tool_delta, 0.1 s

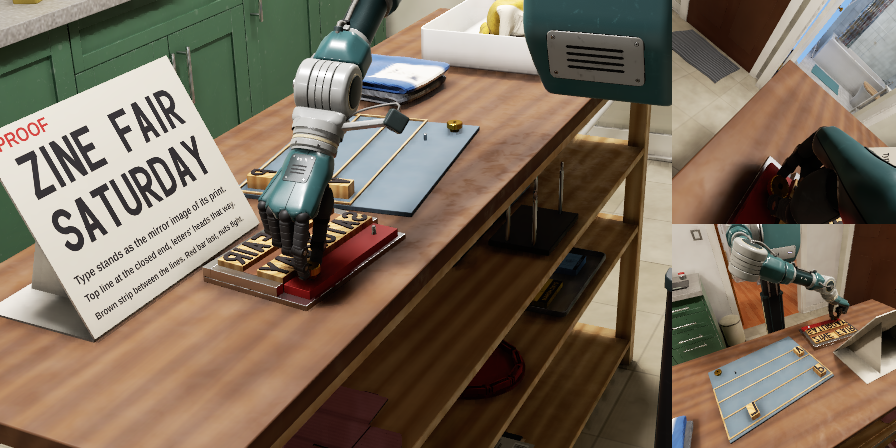R -62 623 1252, 0 100 -1, -44 0 -90, 9, tips 15 29 125, 16 63 126, 7 43 66, -10 41 58, -21 40 53. Base. Camera 664, -2 41 91, 100 5 0

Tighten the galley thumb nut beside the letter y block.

R499500499501499520491t505529489i505469487m500500498r500500498l500501499 B500500500
